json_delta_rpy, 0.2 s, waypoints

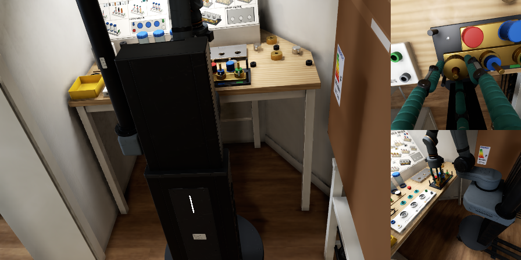R 454 -1 886, 0 0 -100, 58 -82 0, 50. Base. Camera -930 -234 1632, 78 18 -60, 11 -98 -15

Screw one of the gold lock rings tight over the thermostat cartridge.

{"arm": {"position": {"x": -0.5, "y": -0.9, "z": -0.1}, "rotation": {"roll": 0.0, "pitch": 0.0, "yaw": -14.0}, "grip": 0.46}, "base": {"forward": -0.8, "left": 0.0, "turn_left": 0.0}}
